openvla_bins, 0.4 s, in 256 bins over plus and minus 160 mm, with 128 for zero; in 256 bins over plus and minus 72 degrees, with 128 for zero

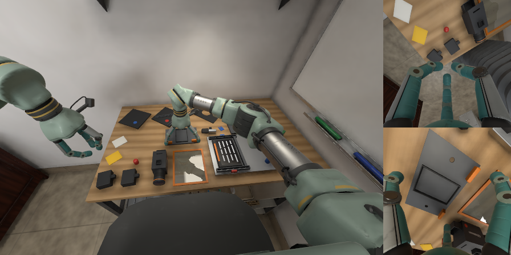R -49 40 720, 0 69 72, 10 72 -69, 142, tips 0 -92 141, 79 46 141, -79 46 141. L -320 65 450, 17 67 72, 98 -19 -6, 20, tips 0 18 147, 16 -9 147, -15 -9 147. Base. Head -6 46. Camera 1367, 0 -69 -72

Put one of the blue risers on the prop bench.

128 122 122 128 128 128 255 128 128 128 128 128 128 128 128 128 128 128 128 128 128 128 35 128 128 128 128 128 128 128 128 128 128 128 128 128 128
